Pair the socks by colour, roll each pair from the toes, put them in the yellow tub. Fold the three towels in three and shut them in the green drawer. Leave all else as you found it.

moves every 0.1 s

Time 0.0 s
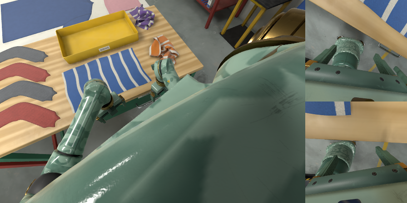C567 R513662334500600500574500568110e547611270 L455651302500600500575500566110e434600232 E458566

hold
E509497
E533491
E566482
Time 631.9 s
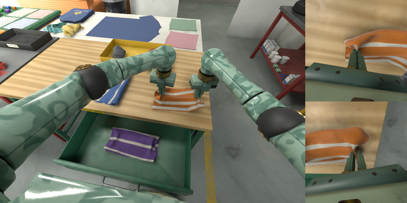C552 R557627357500600500600500505008e580573288 L513627362500600500596500470002e459561315 E510552

hold
hold
hold
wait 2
R500503500 L500503500
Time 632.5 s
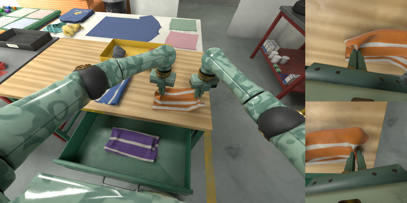C552 R557626357500600500600500505008e580573288 L513627362500600500596500470002e458561315 E510552

R500507501 L500507500
R500510501 L499510500
R500511501 L499512501
R500512500 L499513501
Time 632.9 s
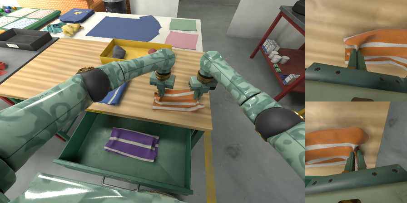C552 R558631357500600500600500505008e579573288 L513631363500600500595500470002e460563314 E510552

R500512501 L500513501
R500512501 L500513501
R500511501 L499512500
R500508500 L500509500
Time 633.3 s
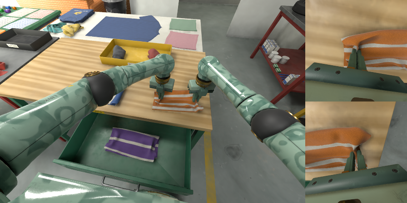C552 R557636358500600500600500505008e576574288 L513637363500600500596500470002e463565313 E510552

R500506500 L500506501
R500506500 L499505501
hold
R500501500
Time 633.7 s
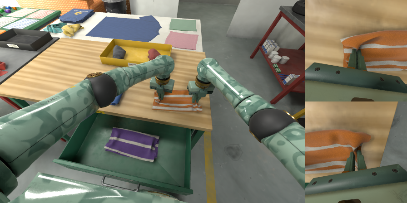C552 R557638358500600500600500505008e575574289 L513638364500600500595500470002e464565312 E510552

hold
L499504500500500500518
L496503500
L494503500
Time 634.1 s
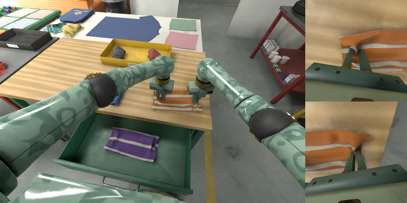C552 R558638358500600500600500505008e576575288 L513638364500600500595500470020e464566312 E510552

hold
L497501500
hold
hold
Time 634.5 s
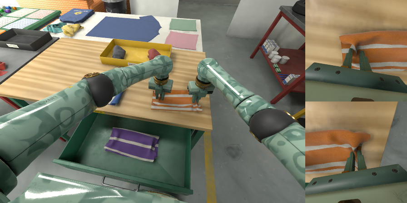C552 R558638358500600500600500505008e576575288 L511638364500600500595500470020e462566313 E510552

L499501499
hold
hold
L496501500499500500520
L494501500
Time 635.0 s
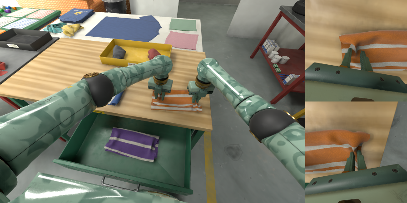C552 R558638358500600500600500505008e576575288 L511638364501600500595499470039e462566313 E510552

L495501500
hold
hold
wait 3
L498499500
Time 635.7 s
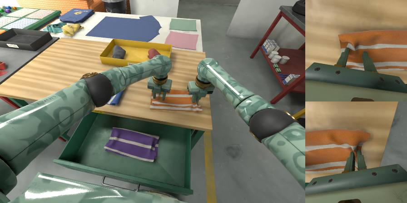C552 R557638358500600500600500505008e576575288 L510638364500600500595499470040e461566313 E510552

L499497500
L500494500
L501491499
L500491499
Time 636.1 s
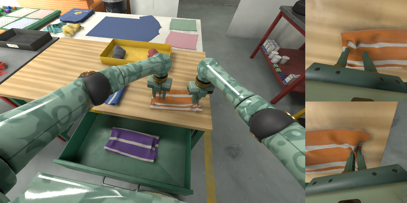C552 R558638358500600500600500505008e576575288 L510635364500600500595500470040e460565314 E510552

L500491500
L500493500
L501495499
L501497499
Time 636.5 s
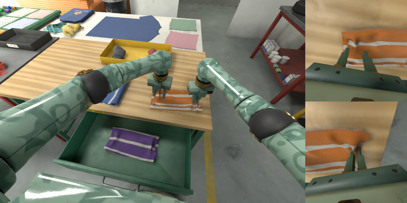C552 R558638358500600500600500505008e576575288 L510633364500600500595500470040e459564314 E510552

hold
hold
L501501500500500500512
L503503500
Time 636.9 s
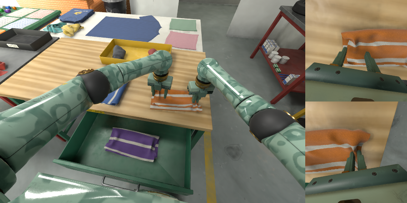C552 R558638358500600500600500505008e576575288 L511633364500600500595500470052e459564314 E510552

L503504501
L502504501
L502505500
L501506500
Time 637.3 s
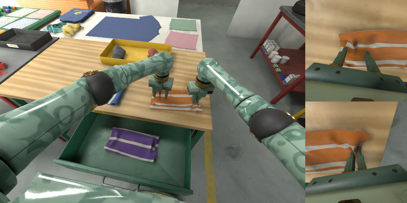C552 R558638358500600500600500505008e576575288 L512635364500600499595499470052e463564313 E510552

L500507500
L500507499
L500506499
L500505500
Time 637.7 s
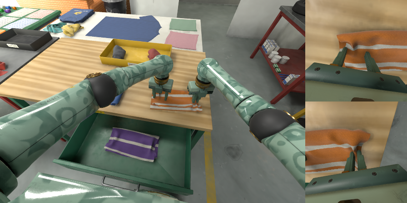C552 R558638358500600500600500505008e576575288 L512638364500600500595500470052e464565312 E510552

hold
hold
L500504500500500500500
hold
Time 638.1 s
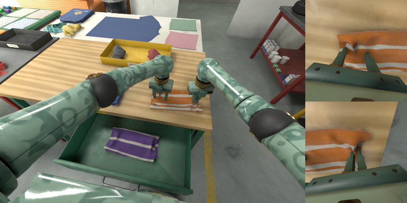C552 R558638358500600500600500505008e576575289 L512638365499600500595500470052e465565312 E510552

hold
L502503499500500499490
L504503499500500499490
L504503499500500500497
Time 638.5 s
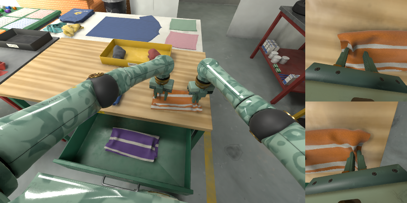C552 R558638358500600500600500505008e576575288 L513638364500600500595500470042e466565312 E510552

hold
hold
L500503499500500499497
hold
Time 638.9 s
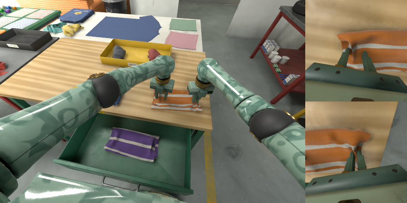C552 R558638358500600500600500505008e576575288 L513638364500600500595501470037e467565312 E510552

hold
L503503499500500499490
L505503499
L504503499499500500497
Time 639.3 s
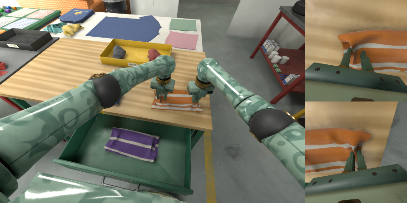C552 R558638358500600500600500505008e576575289 L514638364500600500595500470025e468565311 E510552

hold
hold
hold
L503503498500500499490
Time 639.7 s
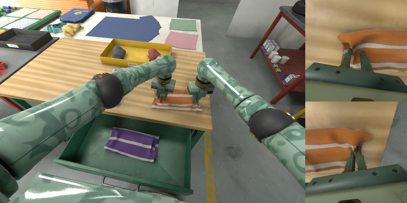C552 R558638358500600500600500505008e576575289 L514638364500600500595500470016e470564311 E510552

L505503498
L504503498500500500497
hold
L501503499
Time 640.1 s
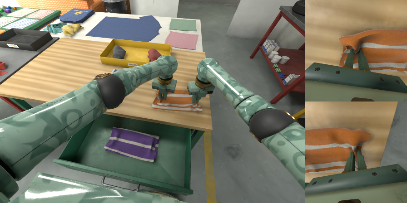C552 R558638358500600500600500505008e576575289 L515638364499600500595501470014e471564310 E510552

hold
hold
L503503499500500499493
L505503499500500499493
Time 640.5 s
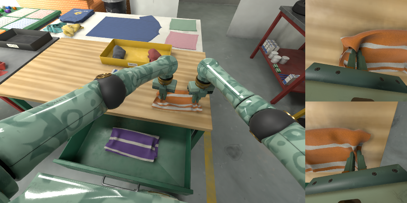C552 R558638358500600500600500505008e576575289 L516638364500600500595500470005e472564310 E510552

L504503499
hold
hold
hold
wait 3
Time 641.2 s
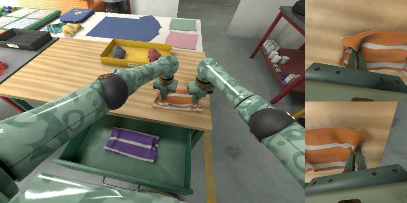C552 R558638358500600500600500505008e576575289 L517638364500600501595500470005e473564309 E510552

R500497500 L500500498
R500494500 L500497498
R500492500 L500493499500500500495
R500490499 L500489499
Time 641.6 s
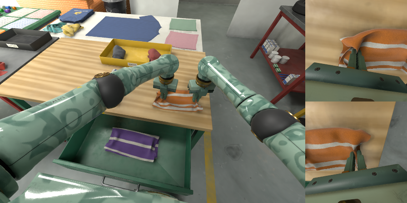C552 R557635358500600500600500505008e576574288 L517636363500600501596500470003e470564310 E510552

R500489498 L499488499
R500489499 L499488499
R500489499 L499487499
R499488499 L500487498
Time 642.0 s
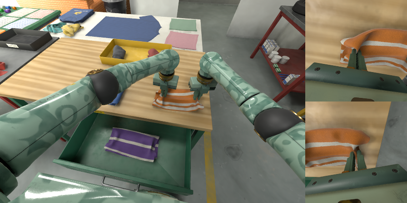C552 R558630357500600500600500505008e578574288 L517631363500600501596500470003e466563312 E510552

R499489499 L500489498
R500491499 L500490499
R500493499 L500492499
R500495499 L500494499e498494503
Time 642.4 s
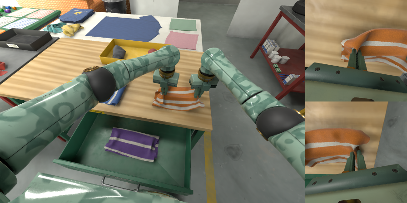C552 R557627357500600500600500505008e579573288 L517627363500600500595500470003e464562314 E510552

R500497499 Le499495502
hold
hold
hold
R498496498 L498496499
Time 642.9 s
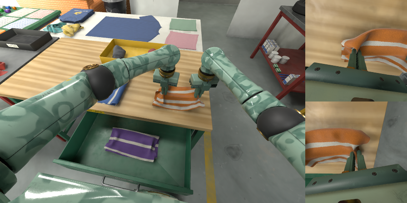C552 R557626357500600500600500505008e580572288 L517627363500600500595500470003e464560314 E510552

R496493497 L496492497
R494490496 L494489496
R492488495 L493488496
R492487495 L492487496499501500500
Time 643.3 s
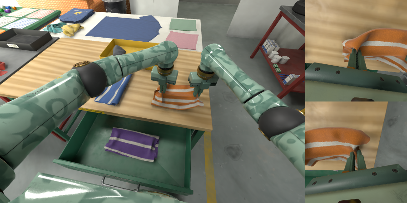C552 R555622356500600500600500505008e581572288 L514622362500600501595500470003e458559316 E510552

R493487495499501501500 L492487495
R493487496 L493487495
R493488496 L493488496
R494490496 L495491497
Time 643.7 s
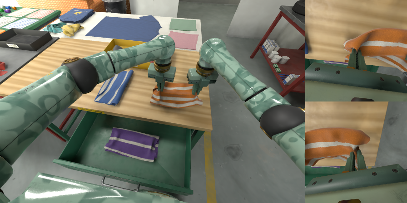C552 R552616354500600500600500504008e581571289 L511616360500600500595500469003e452558318 E510552

R496493497 L496494498
L499496498
hold
L500500500500501500500
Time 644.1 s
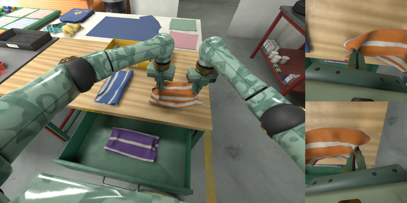C552 R551615353499600500600501504008e581571289 L510615360500600500595500469003e451557318 E510552

hold
hold
hold
R494498495501501500500 L494498495
R487497490 L488497491
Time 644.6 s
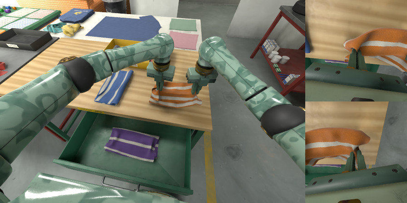C552 R550615353499600500600501503008e581571288 L509615359500600500595500469003e449557318 E510552

R483497487500501500500 L483497489500501500500
R482497486 L481498487
R481498485499501500500 L480498486499501500500
R479498484 L479498485499501500500
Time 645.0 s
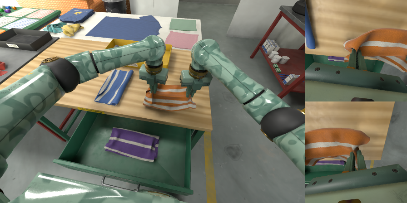C552 R542614347500600500600500502008e582572288 L501614354500600501595500468003e438558318 E510552

R477498482500501500500 L477497483499501500500
R476497481500501500500 L476497482500501500500
R475498480499501500500 L476498482500502500500
R474498480499501500500 L475498481
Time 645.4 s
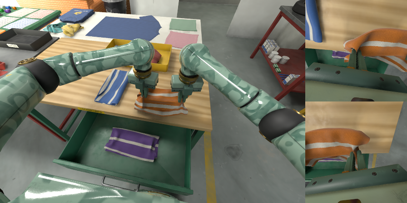C552 R531613339500600500600500500008e580573288 L491613346500600501594500466003e424558317 E510552

R474498480500501500500 L475499481
R475498480 L475499481499501500500
R476498480500501501500 L476499481
R477498480 L477499481
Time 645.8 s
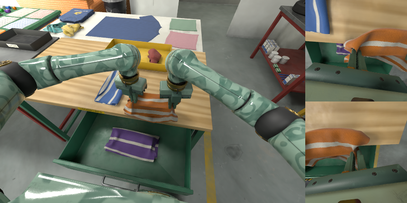C552 R520613330500600501600500499008e578573289 L480613338501600501593500465003e411557313 E510552

R477499481e489502502 L478499481
R478500482e488503501 L479500482
R479503481e488503501 L478503482
R478506480e488505500 L477506481
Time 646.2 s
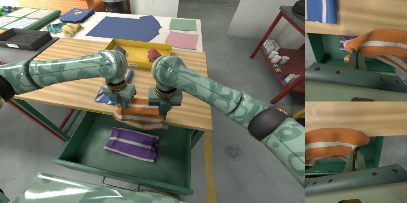C552 R510613322500600500600500498008e573573289 L470613330501600501594500465003e401556308 E510552

R477511479e486508498 L477510479
R477514479e485511496 L477514479
R479516480e485513494 L479517481
R482518483e487514493 L483518483
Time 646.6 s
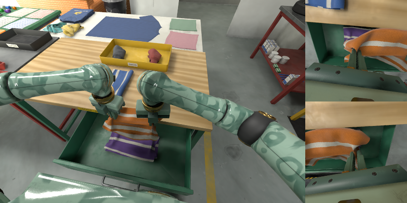C552 R501618314500600500600500498008e567578288 L461618323501600500594499465003e391558300 E510552

R487519488500500500500e489514492 L488519487500501501500
R493520492 L492520492
R497521496 L496521497
R500523499 L498523499
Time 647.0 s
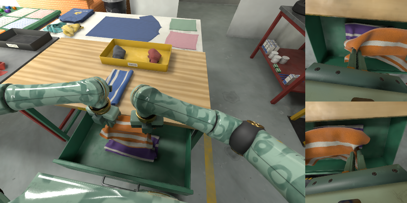C552 R496628309500600500600500498008e563584284 L456629318500600500593500464003e388562295 E510552

R500526500 L500526499
R500528500 L500528500
R500528500 L500527500
R500527500 L500527499
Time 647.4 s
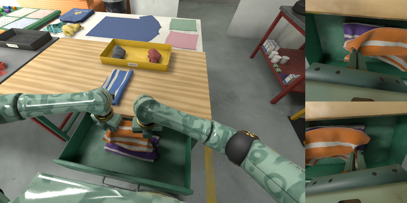C552 R496641310500600500600500498008e561590279 L456641318500600500593500464003e390568294 E510552

R500525499 L500525499
R500522499 L500521500
R501520500 L500520500
R501518500 L501519500
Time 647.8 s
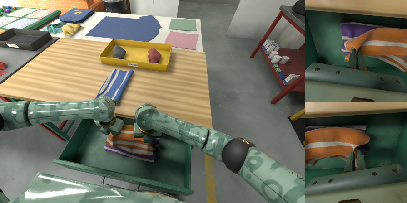C552 R496651310500600500600500498008e560593276 L456651318500600500593500464003e392573293 E510552

R500518501 L501518501
R500517501 L500517501
R500516501 L500516501
R501515501 L500515501
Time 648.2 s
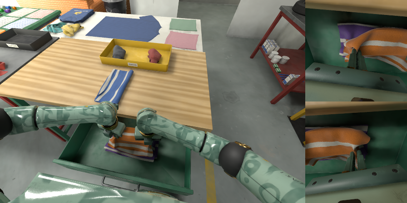C552 R496659310500600500600500499008e558595274 L456659318500600500593500464003e394577292 E510552

R501513501 L500513501
R500511501 L500510501
R500508501 L500508500
R500505500 L500505500
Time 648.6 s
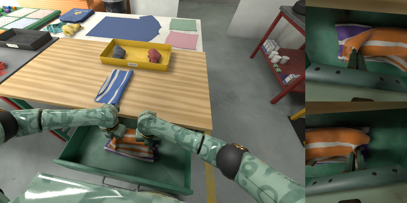C552 R497664311500600500600500499008e557596273 L456664319500600500593500464003e396579292 E510552

L500502500
hold
R500500500
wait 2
R500502500 L500502500
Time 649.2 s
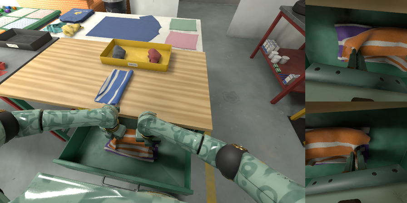C552 R496665311500600500600500499008e556596273 L456665319500600500593500464003e396579292 E510552

R500504500 L500504501
R500506500 L501506500
R500507500 L500507500
R501508500 L500508500
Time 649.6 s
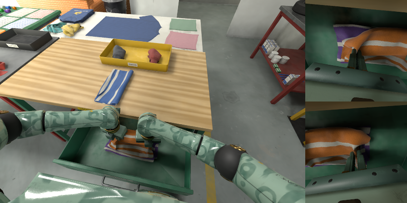C552 R496667311500600500600500499008e555596273 L456667319500600500593500464003e397581292 E510552

R501508500 L500508500
R500507500 L500508500
R500506500 L500507500
R500505500 L500505500
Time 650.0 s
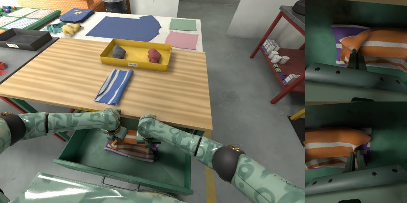C552 R497671311500600500600500499008e554597272 L456672319500600500593500464003e399582291 E510552

R500504500 L500503500
L500502500
R500501500
hold
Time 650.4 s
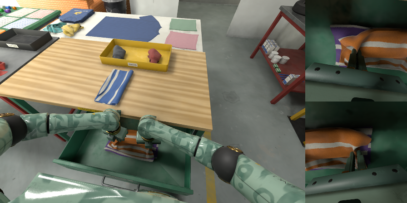C552 R497672311500600500600500499008e554597272 L456673319500600500593500464003e399583291 E510552

hold
hold
R500501499 L500501500
R500502499 L500502500
R500503500 L500503500
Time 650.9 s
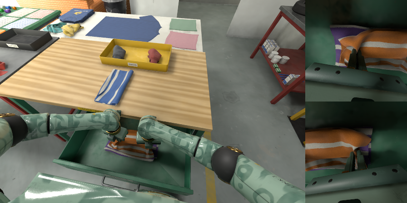C552 R497673311500600500600500499008e553597272 L456673320500600500593500464003e399583291 E510552

R500504500 L500503500
R500504500 L500504499
R500503500 L500504499
R500503500 L500504500
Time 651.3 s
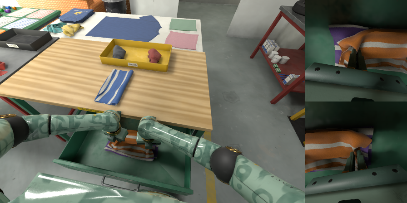C552 R496675311500600500600500498008e553597272 L456675320500600500593500464003e400584291 E510552

L501503500
hold
hold
hold
R502501499500500500514 L497500500500500500515
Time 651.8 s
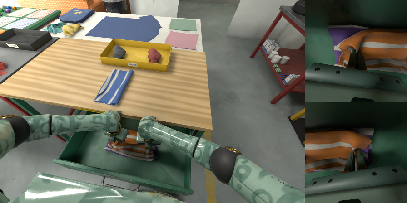C552 R496675311500600500600500499008e552597271 L456675320500600500593500464003e400584291 E510552

R504501499500500500511 L494500501
R503500499
hold
hold
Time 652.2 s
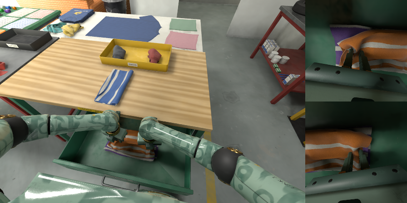C552 R498675311500600500600500499019e553597271 L455675320500600500593500464018e399584291 E510552

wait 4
R502500500500500500511 L497499500500500500515
R504500499 L494499501
hold
L499500500
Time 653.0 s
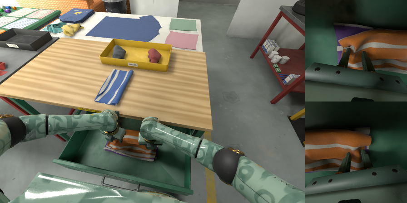C552 R499675311500600500600500499030e555598271 L453675320500600500593500464033e398583290 E510552

hold
hold
R500499500
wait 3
R502500499500500500511 L497500500500500500515
R504500499 L494500501
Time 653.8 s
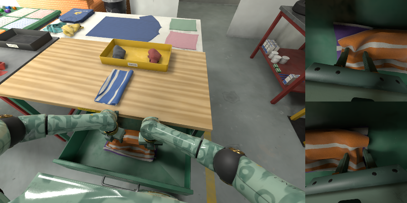C552 R499675311500600500600500499041e555598271 L453675320500600500593500464048e398583290 E510552

hold
hold
hold
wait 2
R500494500 L499495500
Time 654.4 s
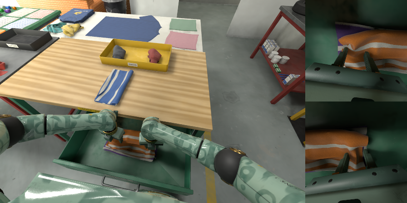C552 R499675311500600500600500499041e556598271 L452675320500600500593500464048e398583290 E510552

R500488500 L499489500
R500484500 L500484500
R500482499 L501481499
R500482499 L501480499
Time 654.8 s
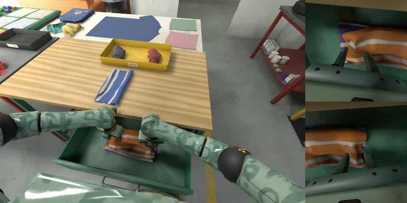C552 R500668311500600500600500498041e558597272 L452668320500600500593500464048e395580290 E510552

R500481500 L500480500
R500481500 L500481500
R500480500 L500481500
R500480500 L501479500
